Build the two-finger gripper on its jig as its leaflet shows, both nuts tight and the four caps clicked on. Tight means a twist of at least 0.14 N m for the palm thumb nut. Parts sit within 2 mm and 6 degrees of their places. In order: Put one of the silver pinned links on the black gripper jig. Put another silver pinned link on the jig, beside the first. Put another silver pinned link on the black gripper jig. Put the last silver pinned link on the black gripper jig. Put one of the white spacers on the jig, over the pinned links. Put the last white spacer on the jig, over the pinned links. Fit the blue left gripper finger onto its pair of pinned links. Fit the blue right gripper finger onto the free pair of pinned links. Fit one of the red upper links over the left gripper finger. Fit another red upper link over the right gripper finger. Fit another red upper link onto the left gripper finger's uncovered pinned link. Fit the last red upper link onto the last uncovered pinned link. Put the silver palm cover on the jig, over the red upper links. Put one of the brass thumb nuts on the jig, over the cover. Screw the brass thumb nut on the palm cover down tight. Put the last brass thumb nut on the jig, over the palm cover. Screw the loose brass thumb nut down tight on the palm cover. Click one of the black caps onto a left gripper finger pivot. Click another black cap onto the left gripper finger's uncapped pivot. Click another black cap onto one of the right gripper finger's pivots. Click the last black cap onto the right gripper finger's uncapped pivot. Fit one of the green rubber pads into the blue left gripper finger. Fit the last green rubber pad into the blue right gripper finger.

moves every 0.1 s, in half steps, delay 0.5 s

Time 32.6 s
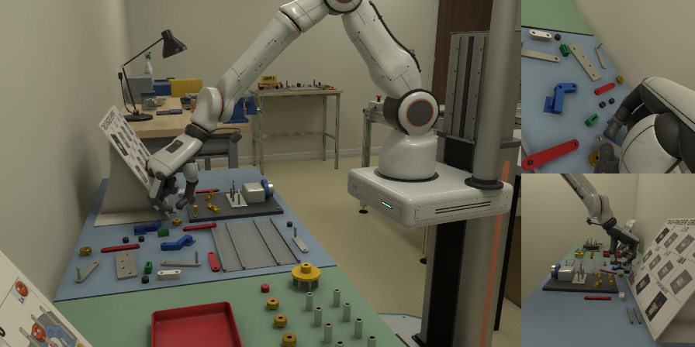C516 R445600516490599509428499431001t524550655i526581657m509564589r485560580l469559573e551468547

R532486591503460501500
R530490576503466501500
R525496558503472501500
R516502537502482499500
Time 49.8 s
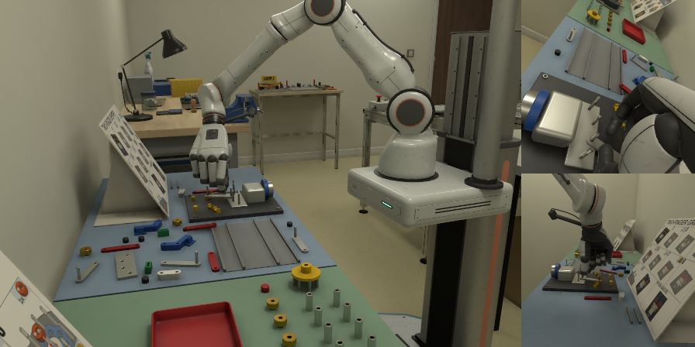C516 R470601556504600501499501400004t524548655i525585657m509562605r486557594l470555584e543475568

R487454442503502501500t497484507i497515506
R482468409506504501500t495485515i497517517
R480486390508506502500t498485519i498516520
R484496378508506502500t502485514i500512513
R486498374505506504500t502481508i501512505
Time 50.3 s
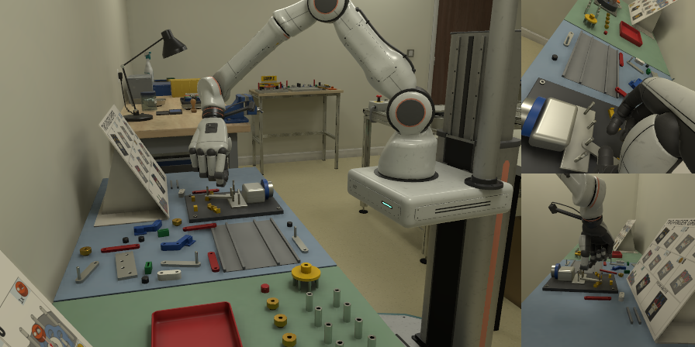C516 R470595556503600501498502400013t524542654i525591656m509562605r486557594l470555584e545474568

R493498377505506504500t501482503i500518502
R500498377505508504500t503481501i500518501
R506500380505508504500t503481500i499520500
R511502384503506505500t498482498i500516498
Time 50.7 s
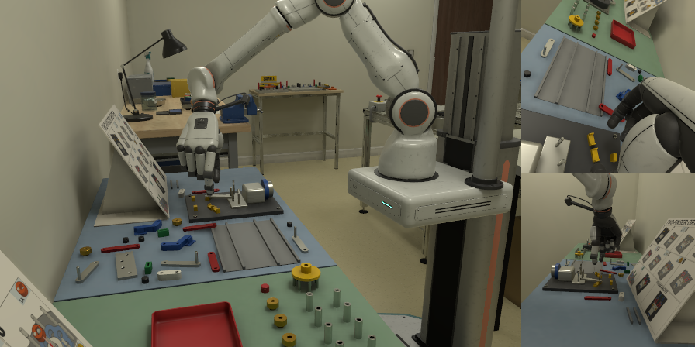C516 R465590532503600508494508400047t521519674i521615677m509562605r486557594l470555584e548470556

R517502385503504505500i500511498
R521502387503504505500
R521504406503504505500i500503499
R516508433502504503500
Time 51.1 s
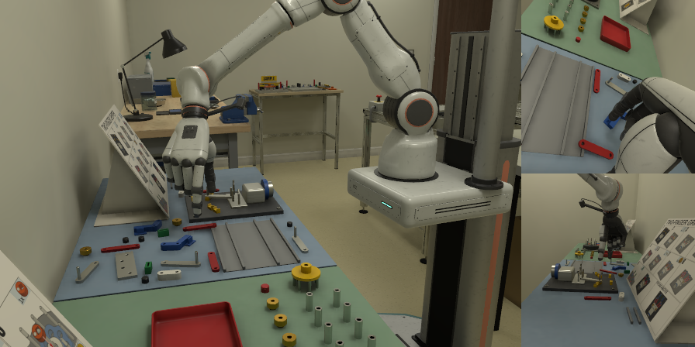C516 R464590505503599513488513402083t525495677i521637679m509562605r486557594l470555584e549470545

R510512463
R503512486
R500506500
hold
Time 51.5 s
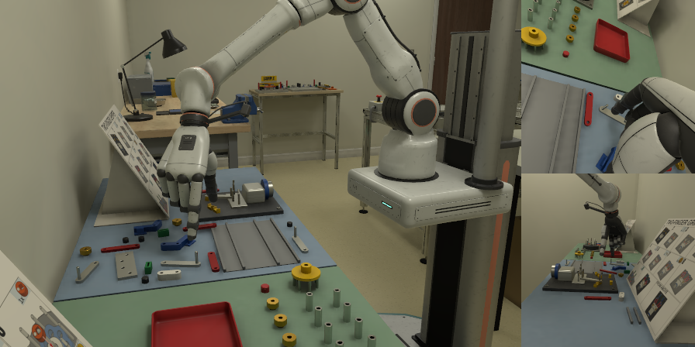C516 R467591484502599517485517403099t521484675i521648676m509562605r486557594l470555584e550470537

R501500502
hold
hold
hold
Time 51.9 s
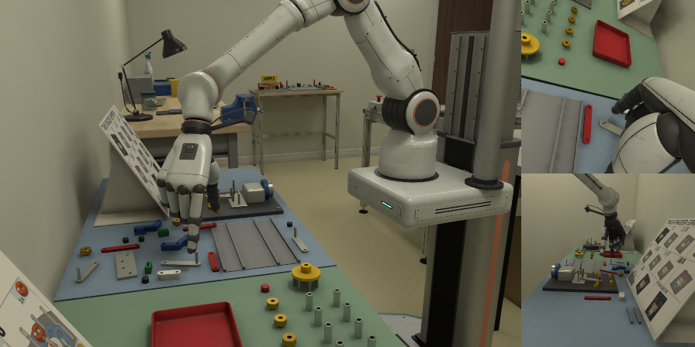C516 R468594476501598518484518403100t521484675i521649676m509562605r486557594l470555584e550471533

R499498503
hold
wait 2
R501516502
R501536502
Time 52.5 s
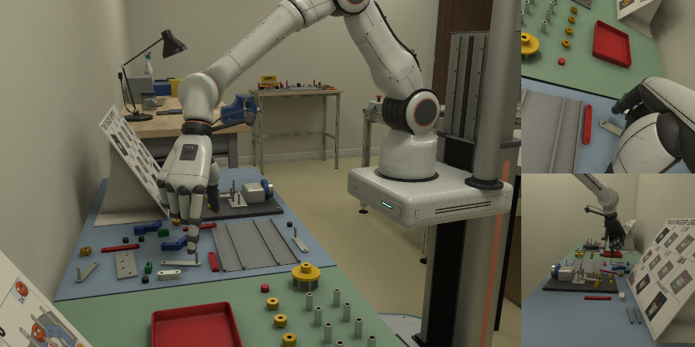C516 R468594476501598518484517403100t521484675i521649676m509562605r486557594l470555584e550471533

R502542503
R502532506
R502518518
R502506532
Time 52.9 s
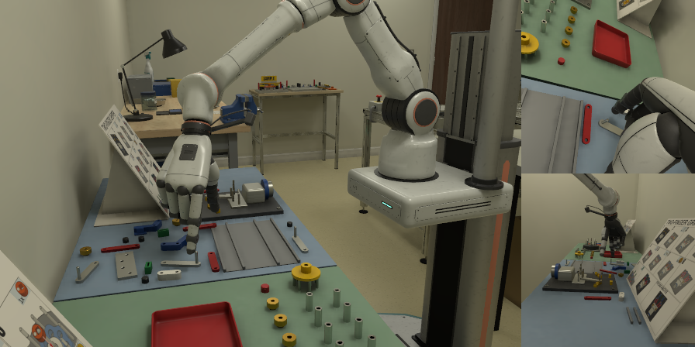C516 R468594476501598517484517403100t521484675i521649676m509562605r486557594l470555584e550471533

R503500538
R504498540
R503498538
R504496533
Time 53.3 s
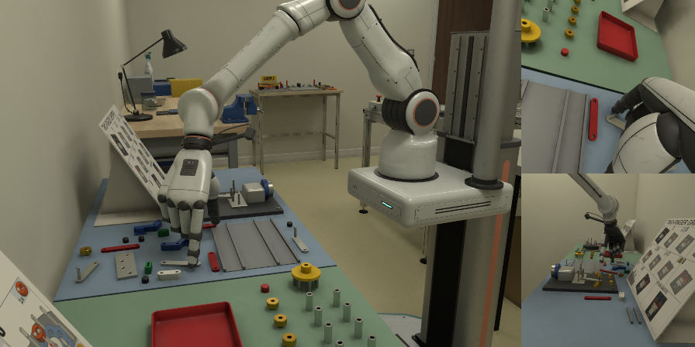C516 R468603477501598518484518403100t521484675i521649676m509562605r486557594l470555584e547474532

R502480518
R500464504
R502456499
R504462502
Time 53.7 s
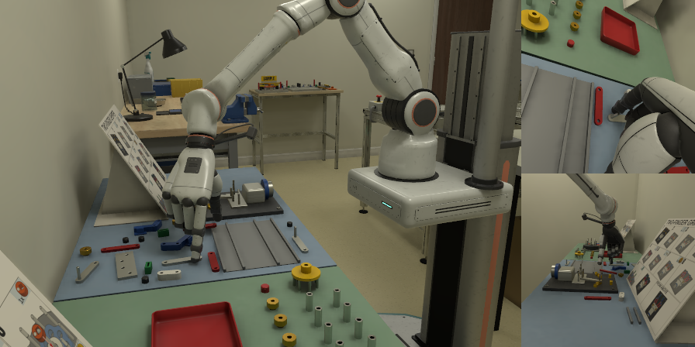C516 R469603485501599517484517403100t521484675i521649676m509562605r486557594l470555584e548473535

R502476503
R501492502
hold
hold
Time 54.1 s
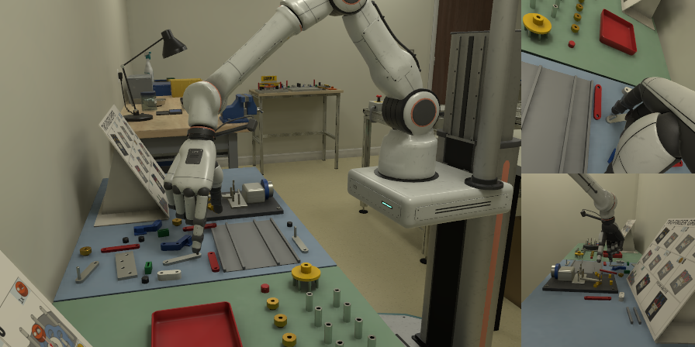C516 R469597488501598517483517403100t521484675i521649676m509562605r486557594l470555584e551470538

R499498498499512498500t500503501i500497501
R494498494497528499500t500508502i500492502
R488498489496546500500t500511502i500489502
R483498485496560500500t500511501i500489501
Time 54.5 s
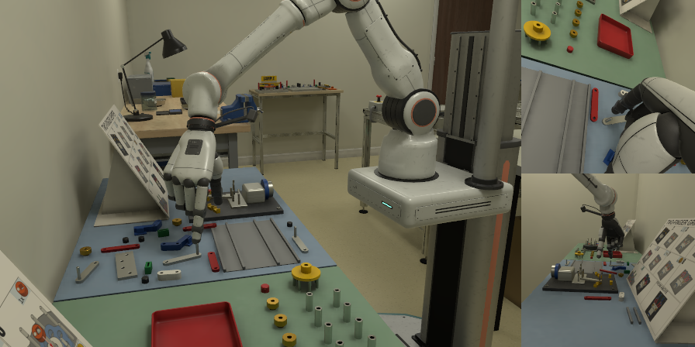C516 R469594488501598517484517403100t521484675i521649676m509562605r486557594l470555584e552469538

R483498485494562502500t500510500i500489500
R484500486494560502500t500509499i500489499
R487498487495554503500t500509500i500489500
R491498489496544505500t500510500i500489500
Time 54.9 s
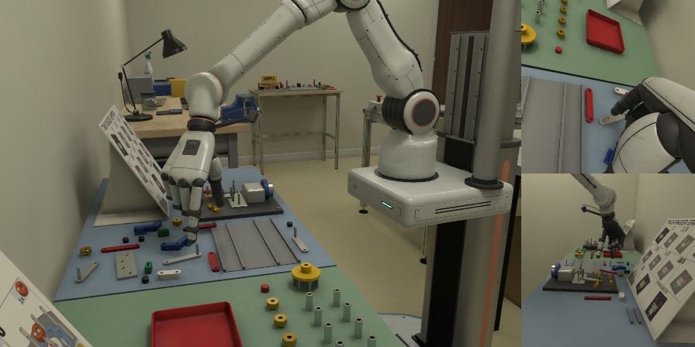C516 R467594487505599515464516408088t521491677i521640678m509562605r486557594l470555584e553468538

R495498492498538504500t500511500i500487500
R495498492498534504500t500510500i500489497
R495498492498534504500t500509499i500488488
R495498492499532503500t500508496i502488479
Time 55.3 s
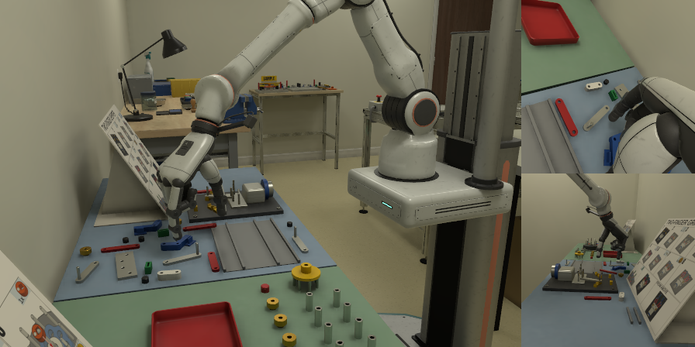C516 R463595484511599507427513433068t521504677i521626678m509562605r486557594l470555584e557466537

R495498492499530503500t500509490i502489482
R495498492499528503500t501511482i502490490
R497500492499528503500i501489498
R496500490499530503500i501494500
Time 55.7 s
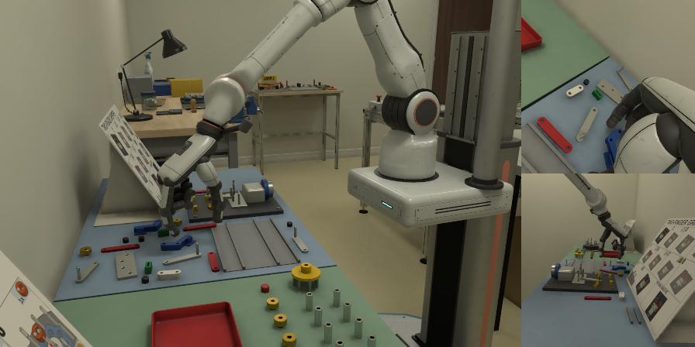C516 R462595482511599501411511456048t521516677i521610674m509562605r486557594l470555584e559466535

R495500492499532503500t501507494i501495500
R492498491500536504500t502511496i501497500
R494498490500538504500i500497500
R494498490499540506500t501507499
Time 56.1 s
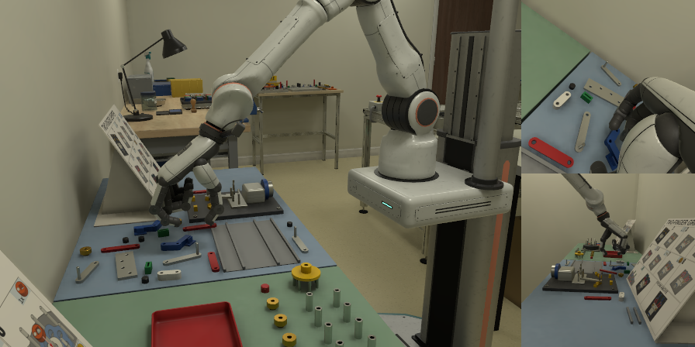C516 R460595480510599497403509477028t523530660i524595656m509562605r486557594l470555584e560466533

R491500487499550506500t500502500
R490500480500566507500t500501500i500499500
R489502476502574506500t500502500
R488504474503574508500t500500499i500497499r500500499
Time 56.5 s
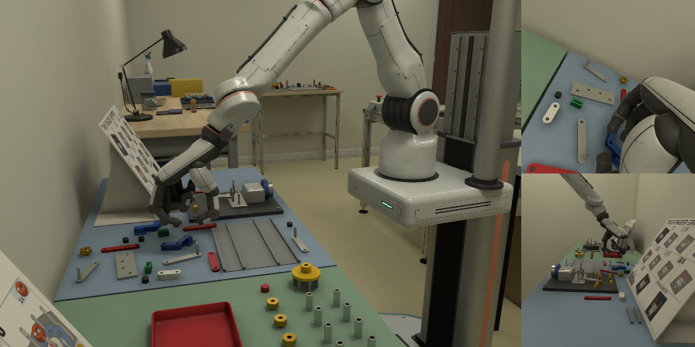C516 R459595478507600494400507500017t524538655i525590656m509562605r486557594l470555584e560466530

R490510478502564506500t500500501i500499500r500501500
R495514484503548505500t500501500i500499500
R496514493504528502500i500501500
R498514497500512500500t500502500
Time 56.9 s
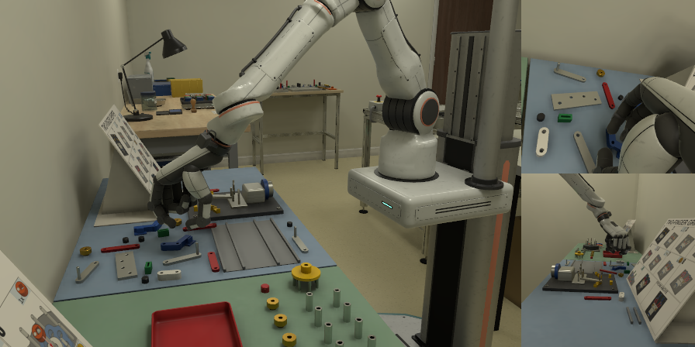C516 R456595473499600491413504549012t524542654i525590657m509562605r486557594l470555584e557472520

R499508503
R500502504500500500500r500499500
hold
hold
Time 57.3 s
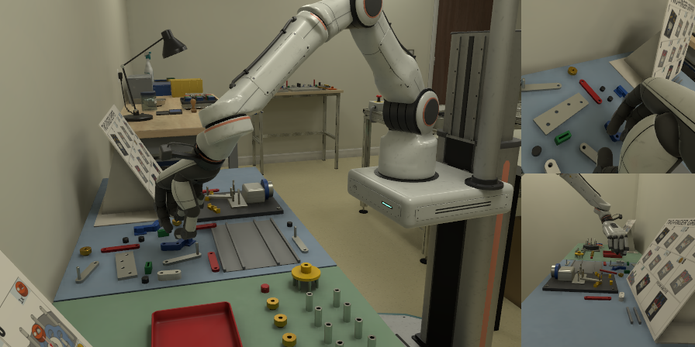C516 R455597470492599494435500576011t524543655i525589657m509562605r486558594l470555584e553479512

R504514502
R504534502
R504548502
R504548502
R504536502
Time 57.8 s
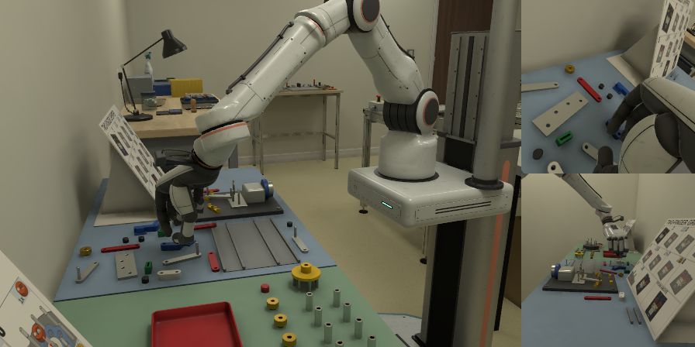C516 R454599470492599494438500578010t524544655i525589656m509562605r486557594l470555584e551482509

R502518503
R502506503
hold
hold
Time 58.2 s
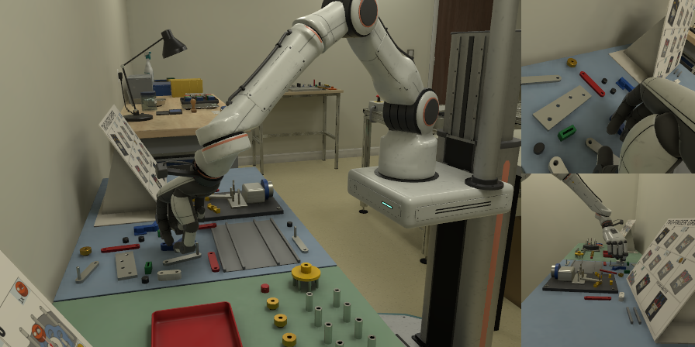C516 R455606470492600494438500578010t524544655i525589656m509562605r486557594l470555584e549485508

Rt500502500i500497500
Rt500505500i500495500
hold
Rt500504500i501495500
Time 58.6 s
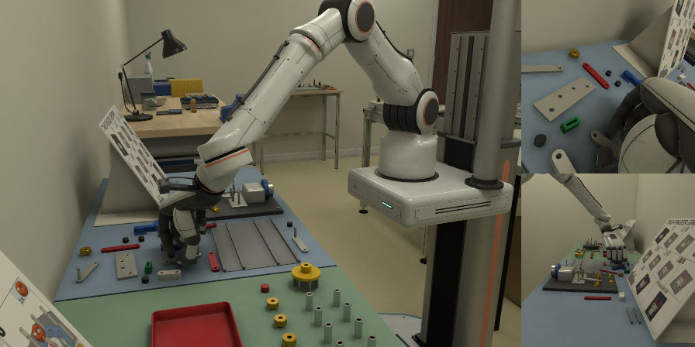C516 R455611470492600494438500578010t524544655i525589656m509562605r486557594l470555584e548487506

Ri501495500
Rt500502500i501495500
Rt500503500i500495500
Rt500501499i500498499
Rt501505497i501495497m500500497r500501497l501501498
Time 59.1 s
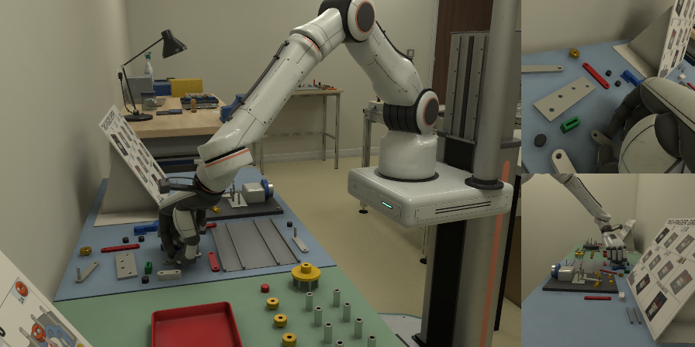C516 R455611470492599494438500578003t524549655i525585657m509562605r486557594l470555584e548487506

Rt501509495i501492495m500499495r500500496l501501496
R501498502t501510495i501491495r500500496
R501490502t502511495i502490495m500500495r500500496l501501496
R500482504m500500495r500500496l501501497
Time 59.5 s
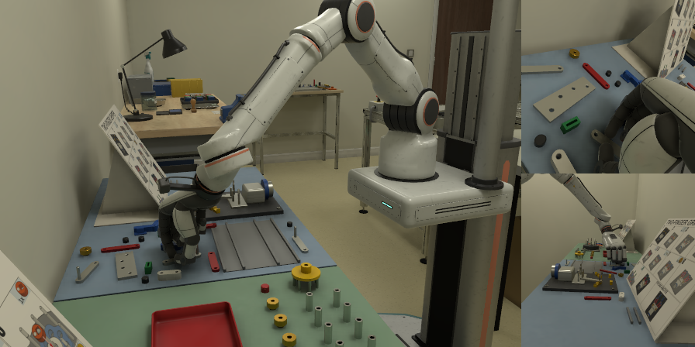C516 R455611470492599494438500578000t524550656i526581657m509562605r486557594l470555584e548487506

R499470510500496500500r500500496l501501497
R497460518500490500500m500500496r500501496l500501497
R493456540500476500500t501512494m500500496r499501496l500500497
R493464564502464499500m500500496r499501496l500501497
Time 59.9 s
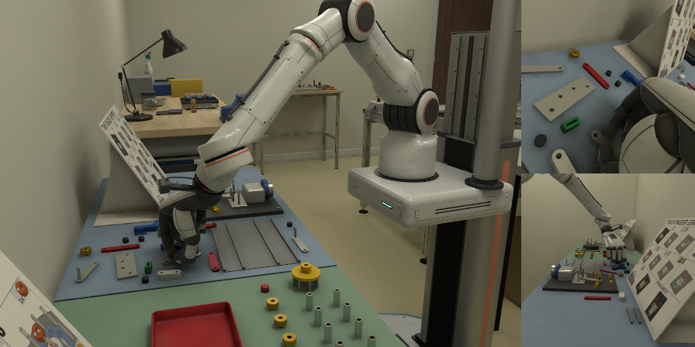C516 R455611470492599494438500578000t524549655i526581657m509561600r486557590l470556580e548487507

R491466579501454497500m500501496r499501496l500501497
R493466585501448497500
R495466586502448499500m500502498r500502498l500501498
R497468585503450501500
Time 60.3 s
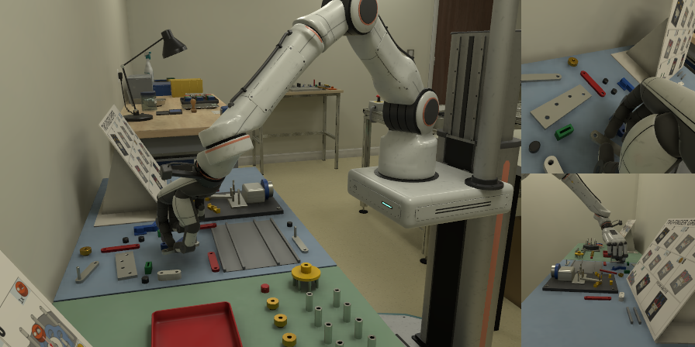C516 R454603474493600494431500572000t524550655i526581657m509561594r486558585l470558576e551480512

R499470577503454501500
R500474564502460499500m500501499r499502499
R503476553500466500500
R504482540500476500500
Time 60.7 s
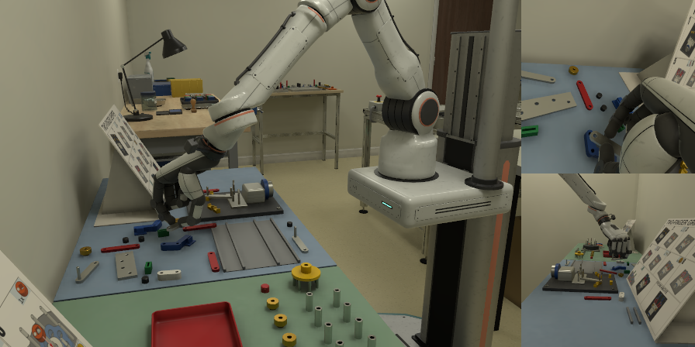C516 R452597491497600493409500541001t524550655i526581657m509562590r486559581l469559573e557468528

R504486528500482500500
R502490522500486500500
R503490524500486500500
R504490526500486500500
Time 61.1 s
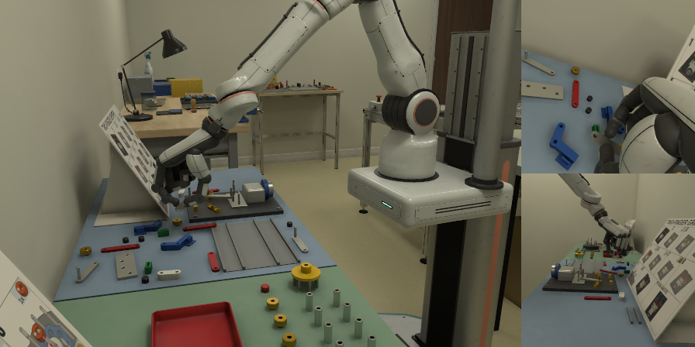C516 R452591505500600494400500510001t524550655i526581657m509564589r485561580l469559572e563463539

R503490524502486499500
R503490524502484499500
R505488523500484500500
R506488525500484500500
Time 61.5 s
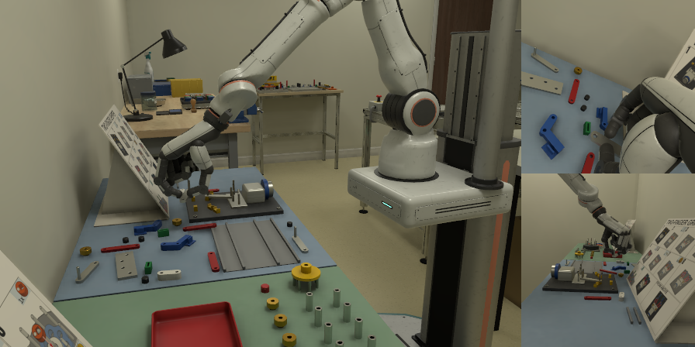C516 R452589510500600494400500499001t524550655i526581657m509564589r485561580l469559572e565462542

R507488522500484500500
R505490523500484500500
R505490523500484500500
R505488523500484500500
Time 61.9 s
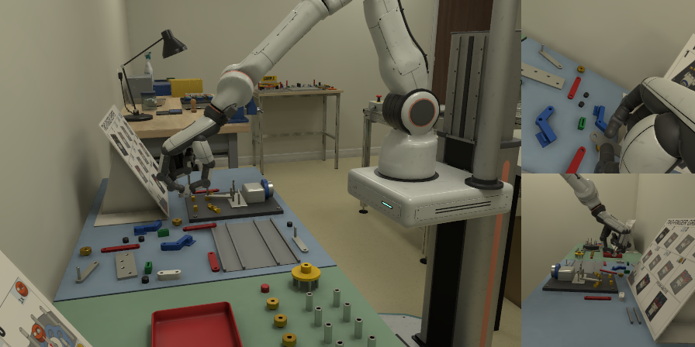C516 R452587515501600495401500487001t524550655i526581657m509564589r485561580l469559572e566461545

R507486529500480500500t503512494
R509482540502470499500
R511476547502464499500
R515472557500460500500
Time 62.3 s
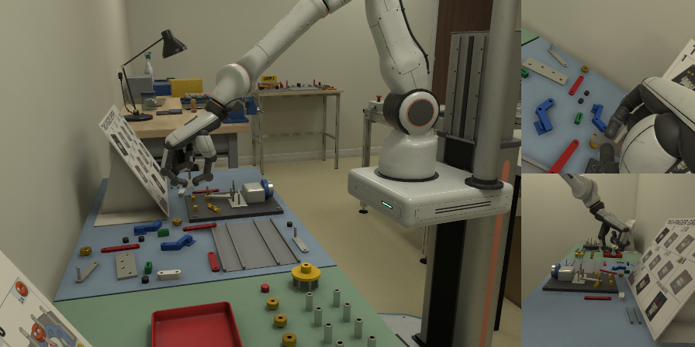C516 R453585521501600496404500474001t524550655i526581657m509564589r485561580l469559572e567460549

R518470569500452500500
R522468576503446501500
R526470574502444499500
R530470573502444499500
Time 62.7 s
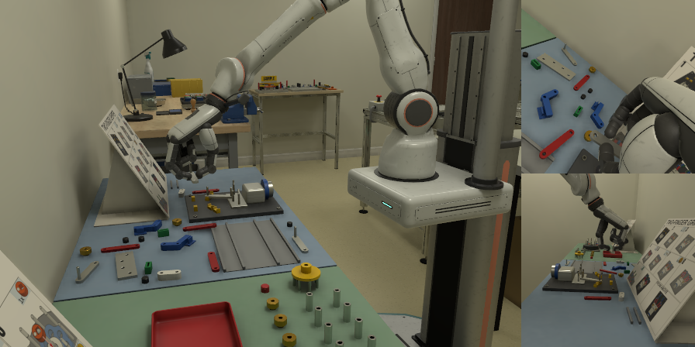C516 R454582527502600497410500457001t525550655i526581657m509564589r485561580l469559572e568460551

R532472572502444499500
R535478570502444496500
R539494568502444496500
R535524558502450496500
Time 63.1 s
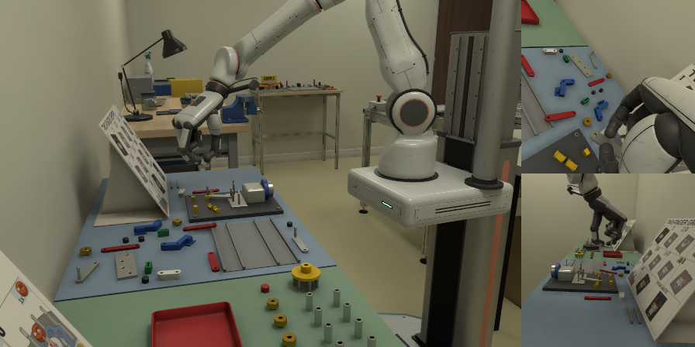C516 R459574543500600499436499423001t525550655i526581657m509564589r485561580l469559572e567460558

R527564542502464496500
R516586525502478496500
R509580513
R507560507
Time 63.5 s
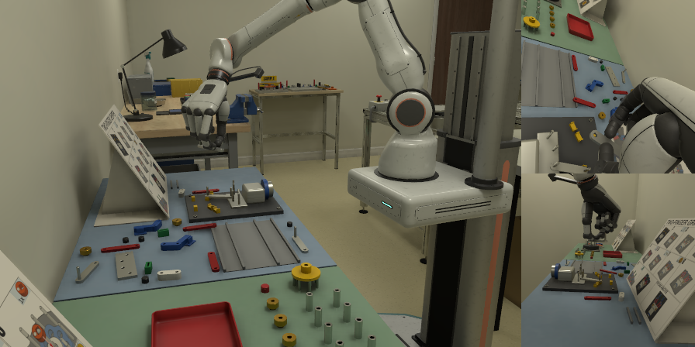C516 R465570556498600500469499405001t525550655i526581657m509564589r485561580l469559572e564462563

R506540501502500499500
R504524500
R504514500
R503508501
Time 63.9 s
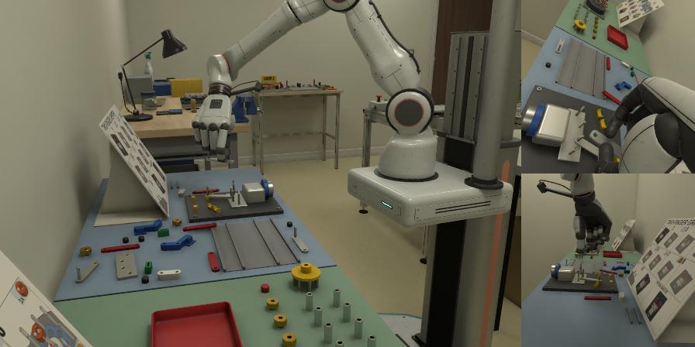C516 R470583564498600500492500400001t525550655i526581657m509564589r485561580l469559572e555467568

hold
R502498499
hold
hold
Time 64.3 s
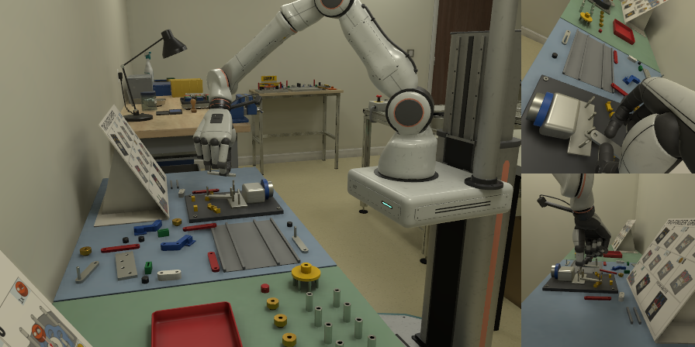C516 R471592564499600501492501400001t525550655i526581657m509564589r485561580l469559572e550471570

R503498501500498500500
hold
R502504499501492502500
R502510499501486502500
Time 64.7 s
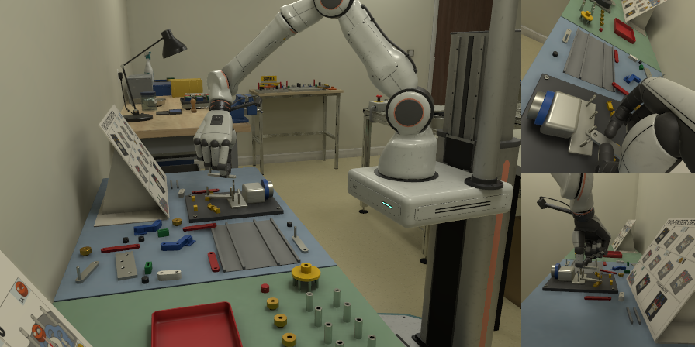C516 R471593564499600501492501400001t525550655i526581657m509564589r485561580l469559572e550471570

R502508499502488499500
hold
hold
hold
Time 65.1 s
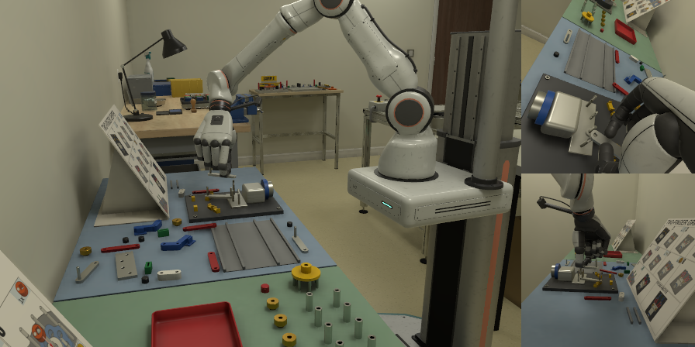C516 R471593564499600501494501400001t525550655i526581657m509564589r485561580l469559572e550471570

hold
hold
R503498498
R502498496
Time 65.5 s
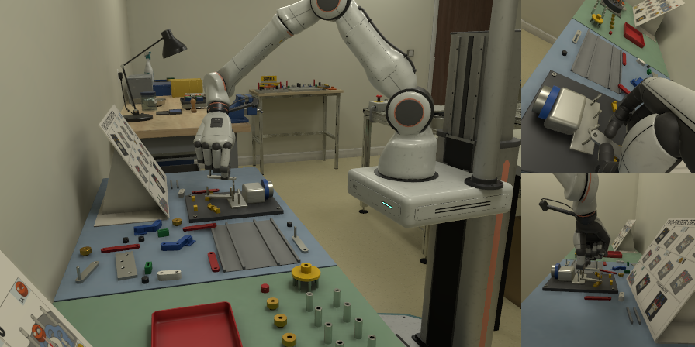C516 R471594564499600502501502400001t525550655i526581657m509564589r485561580l469559572e548472570

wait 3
R501500502
R502502503
R503504501
R502506499
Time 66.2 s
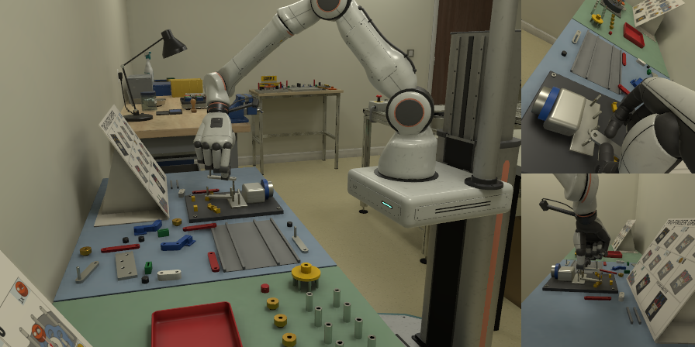C516 R471594564499600502501502400001t525550655i526581657m509564589r485561580l469559572e548472570

R502504499
hold
hold
R503498501
R503508501e500510500
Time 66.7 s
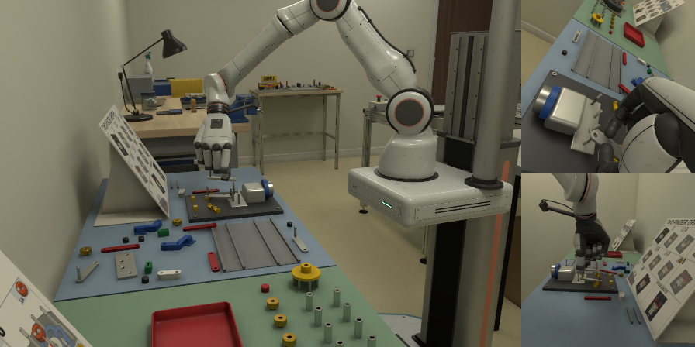C516 R471595564499600502501502400001t525550655i526581657m509564589r485561580l469559572e548473570

R503524501e500526500
R503536501e500538500
R503536501e502540499
R503532501e500532500
R504528500t500511496
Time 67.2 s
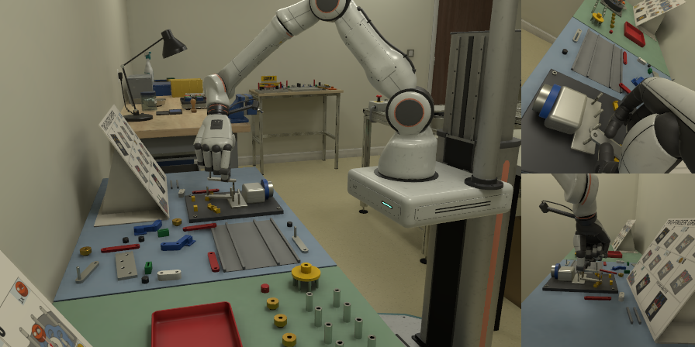C516 R471597564499600502501502400001t525550655i526581657m509564589r485561580l469559572e547474570

hold
hold
Ri500496499
Rt500506498i500496498
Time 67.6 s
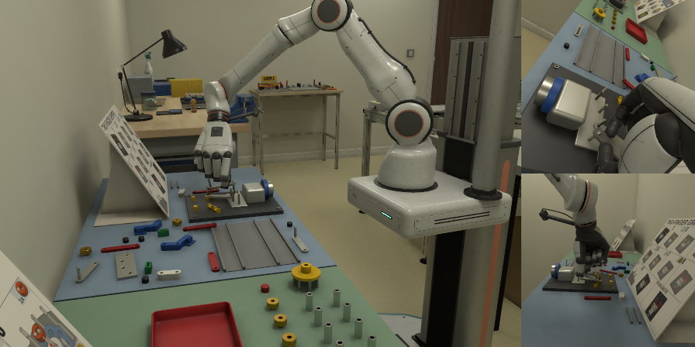C516 R471602564499600502501502400001t526550653i526581656m509564589r485561580l469559572e548481570

hold
Rt500501499i500501499m500500503r500499502l501499502
Rt500493502i499510502m500499506r501497509l501498504
Rt500488503i498515502m500498513r500498507l501497510
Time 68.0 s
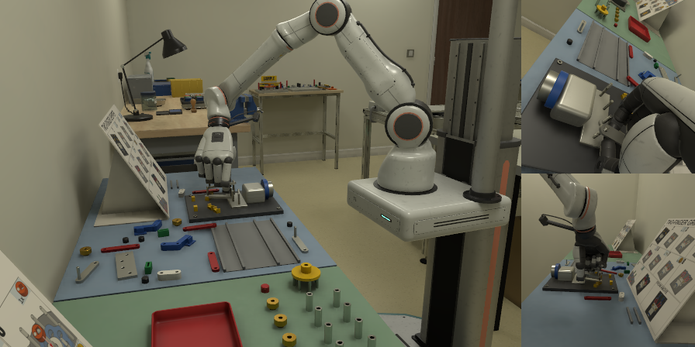C516 R471605564499600502501502400000t525556652i527574653m509564589r485561580l469559572e547482570

Rt499487503i498515502m500499508r500498511l501498506
Rt499493500i498509501r500499509l500499503
Ri499503501m500500503r500498507l500500502
Rt500500499i500499500r500500505
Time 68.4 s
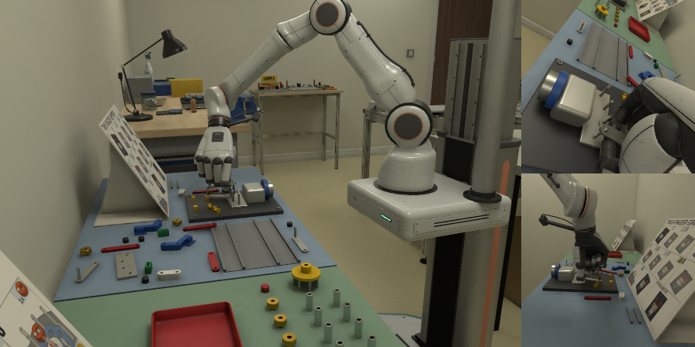C516 R471605564499600502501502400000t525556653i527575654m509564590r485560581l469559573e547482570

Ri500499500l500500502
Rm499500503l500500502
Rr500501500
Rr500500499l501500502
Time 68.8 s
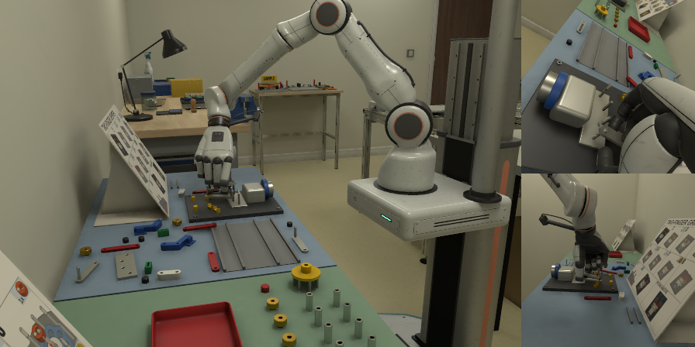C516 R471604564499600502501502400012t524543655i525591656m509562600r486557594l469556580e547481570

Rm500500501l501499501
R500498500r500500499
R501494497501498494500r500500499
R501488494502496489500r500500499
R503486493501496487500r500500499
